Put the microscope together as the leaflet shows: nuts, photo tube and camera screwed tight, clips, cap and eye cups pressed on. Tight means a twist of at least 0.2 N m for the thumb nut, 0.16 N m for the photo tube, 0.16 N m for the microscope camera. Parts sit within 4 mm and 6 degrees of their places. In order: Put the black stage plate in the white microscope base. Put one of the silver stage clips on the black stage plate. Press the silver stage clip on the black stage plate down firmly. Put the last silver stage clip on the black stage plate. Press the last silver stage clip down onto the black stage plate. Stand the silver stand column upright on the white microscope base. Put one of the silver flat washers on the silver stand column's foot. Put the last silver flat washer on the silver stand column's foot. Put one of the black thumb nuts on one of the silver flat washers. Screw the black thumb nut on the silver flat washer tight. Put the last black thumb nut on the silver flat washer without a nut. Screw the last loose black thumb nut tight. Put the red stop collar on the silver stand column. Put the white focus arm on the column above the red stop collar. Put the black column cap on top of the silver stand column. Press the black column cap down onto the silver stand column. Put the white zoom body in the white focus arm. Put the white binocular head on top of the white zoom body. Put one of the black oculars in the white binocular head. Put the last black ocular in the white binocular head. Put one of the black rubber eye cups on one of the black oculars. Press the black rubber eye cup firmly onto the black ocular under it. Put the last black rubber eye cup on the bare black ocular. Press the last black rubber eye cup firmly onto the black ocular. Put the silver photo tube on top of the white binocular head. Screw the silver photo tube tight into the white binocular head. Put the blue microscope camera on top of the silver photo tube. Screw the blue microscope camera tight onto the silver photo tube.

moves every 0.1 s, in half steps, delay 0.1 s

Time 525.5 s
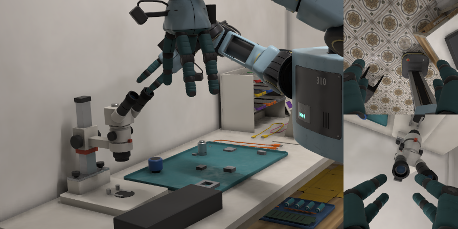C512 R484554621433561542465524410044t519470631i519530631m481529631r481471631e535532673 L506535478500600500473500596112t519566631i519434631m481434631r481566631e573514464

hold
hold
R503494500 L503494500
R503480500e499480498 L503482500e498482501
R503462500e499462498 L503462500e498462501
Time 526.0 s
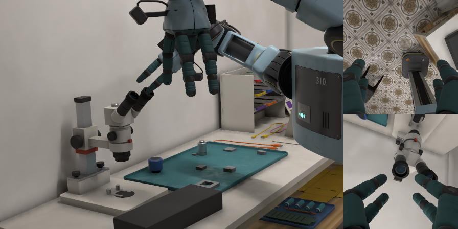C512 R484553621433561542465524410044t519470631i519530631m481529631r481471631e535532673 L506535478500600500473500596112t519566631i519434631m481434631r481566631e573514464

R503446500e499446498 L503446500e498446501
R503440500e499442498 L504438499e497442502
R503440500e499442498 L503442500e497444502
R503452500e499448498 L503452500e499450498
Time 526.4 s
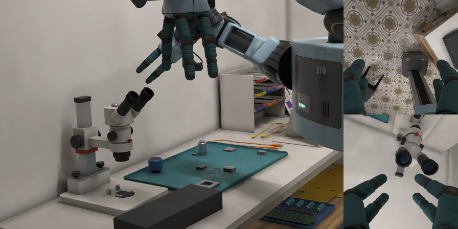C512 R484546621433561542465524410044t519470631i519530631m481529631r481471631e535524673 L506527478500600500473500596112t519566631i519434631m481434631r481566631e573507464

R503470500
hold
hold
hold
